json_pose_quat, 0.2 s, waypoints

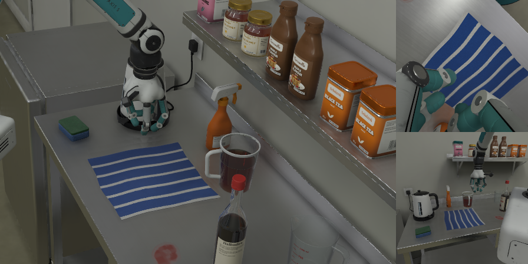R 406 -334 1124, -1 0 -100, 86 51 -1, 33, tips 0 -25 147, -20 7 93, 14 20 146, -14 20 146, -27 -9 147. Camera -972 -830 2060, 81 20 -54, 29 -95 8
{"arm": {"position": [0.406, -0.334, 1.124], "rotation": [0.004, -0.497, -0.868, 0.004], "gripper": 0.033, "thumb": [0.000, -0.025, 0.147], "index": [-0.020, 0.007, 0.093], "middle": [0.014, 0.020, 0.146], "ring": [-0.014, 0.020, 0.146], "little": [-0.027, -0.009, 0.147]}}

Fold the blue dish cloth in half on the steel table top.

{"arm": {"position": [0.407, -0.318, 1.102], "rotation": [0.000, -0.588, -0.809, 0.001], "index": [-0.020, 0.007, 0.094], "middle": [0.014, 0.019, 0.147], "ring": [-0.014, 0.019, 0.147], "little": [-0.028, -0.009, 0.147]}}
